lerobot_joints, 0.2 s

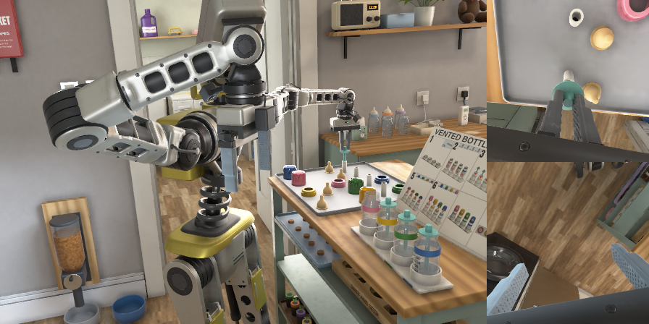R joints -3 112 34 113 -57 108 -145, 304 -352 367, 0 0 -100, 0 100 0, 110. L joints 95 104 -101 49 -87 84 -109, 145 763 116, 0 0 -100, -81 -59 0, 14. Torso joints 485. Base. Camera 647 -977 598, -47 83 -28, 88 48 -6
{"right_j1.pos": -2.9, "right_j2.pos": 111.6, "right_j3.pos": 34.3, "right_j4.pos": 112.6, "right_j5.pos": -56.7, "right_j6.pos": 107.7, "right_j7.pos": -145.0, "right_grip.pos": 100, "left_j1.pos": 94.7, "left_j2.pos": 104.1, "left_j3.pos": -100.7, "left_j4.pos": 49.0, "left_j5.pos": -87.1, "left_j6.pos": 84.5, "left_j7.pos": -109.0, "left_grip.pos": 13, "t1.pos": 485.4, "forward.pos": 0.0, "left.pos": 0.0, "turn_left.pos": 0.0}

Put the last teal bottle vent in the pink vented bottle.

{"right_j1.pos": -2.9, "right_j2.pos": 111.6, "right_j3.pos": 34.3, "right_j4.pos": 112.5, "right_j5.pos": -56.6, "right_j6.pos": 107.7, "right_j7.pos": -145.0, "right_grip.pos": 100, "left_j1.pos": 96.2, "left_j2.pos": 104.6, "left_j3.pos": -92.0, "left_j4.pos": 50.1, "left_j5.pos": -94.1, "left_j6.pos": 92.0, "left_j7.pos": -108.4, "left_grip.pos": 0, "t1.pos": 485.2, "forward.pos": -0.1, "left.pos": 0.0, "turn_left.pos": 0.0}
